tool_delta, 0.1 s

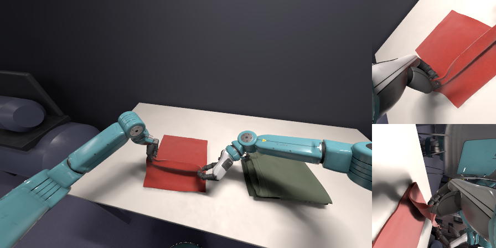R 70 503 255, -68 68 26, -41 -6 -91, 0, tips 11 40 124, 21 52 125, 4 56 126. L -154 493 313, -7 92 -40, -20 -40 -89, 0, tips 16 -40 124, 21 -54 125, 4 -55 125. Base. Head 0 42. Camera 1387, 0 67 74, 100 0 0

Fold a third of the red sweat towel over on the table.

R489514485503495497500t507519493i499490495m501492496 L501525488500502502500t501483493i499512495m500506497 B500500500
